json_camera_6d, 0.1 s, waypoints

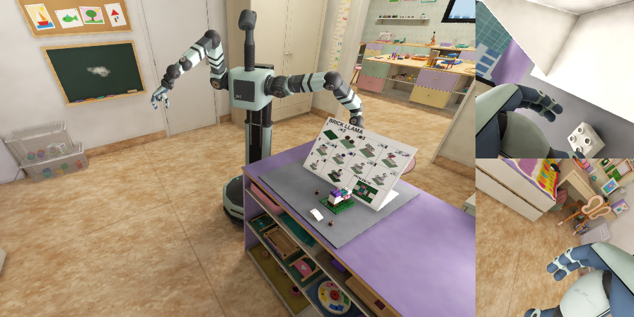R -418 -283 1220, 3 83 55, -100 3 0, 47, tips 13 9 104, 20 69 105, 5 69 105, -8 34 55. L 660 -2 1223, 2 84 55, -27 -52 81, 48, tips 12 -9 104, 20 -69 106, 5 -70 105, -8 -34 55. Base. Camera 752, -3 -84 -55
{"right": {"position": [-0.418, -0.283, 1.220], "rotation": [0.016, 0.552, -0.834, -0.999, 0.032, 0.001], "gripper": 0.047, "thumb": [0.013, 0.009, 0.104], "index": [0.020, 0.069, 0.105], "middle": [0.005, 0.069, 0.105], "ring": [-0.008, 0.034, 0.055]}, "left": {"position": [0.660, -0.002, 1.223], "rotation": [-0.962, 0.169, -0.216, -0.274, -0.523, 0.808], "gripper": 0.048, "thumb": [0.012, -0.009, 0.104], "index": [0.020, -0.069, 0.106], "middle": [0.005, -0.070, 0.105], "ring": [-0.008, -0.034, 0.055]}, "base": [0.000, 0.000, 0.000]}

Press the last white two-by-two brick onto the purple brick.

{"right": {"position": [-0.417, -0.283, 1.219], "rotation": [0.016, 0.552, -0.834, -0.999, 0.032, 0.001], "gripper": 0.047, "thumb": [0.013, 0.009, 0.104], "index": [0.020, 0.068, 0.105], "middle": [0.006, 0.069, 0.105], "ring": [-0.008, 0.034, 0.055]}, "left": {"position": [0.661, 0.001, 1.226], "rotation": [-0.962, 0.169, -0.216, -0.273, -0.523, 0.807], "gripper": 0.049, "thumb": [0.012, -0.009, 0.104], "index": [0.020, -0.070, 0.106], "middle": [0.005, -0.070, 0.105], "ring": [-0.008, -0.034, 0.054]}, "base": [0.000, 0.000, 0.000]}
